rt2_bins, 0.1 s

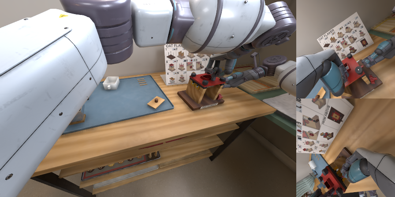R 729 -496 115, -19 98 3, 36 10 -93, 0, tips 23 58 150, 35 66 155, 8 59 152. L 691 -395 164, 1 -1 -100, -99 -12 0, 0, tips 30 -54 100, 26 -60 154, 8 -54 93. Camera 263 -9 400, 78 -8 -62, -11 -99 0

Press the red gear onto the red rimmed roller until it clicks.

0 128 126 128 128 128 128 255 128 125 129 129 131 129 128 130 129 128 128 128 128 128 128 255 128 128 128 128 128 128 128 128 128
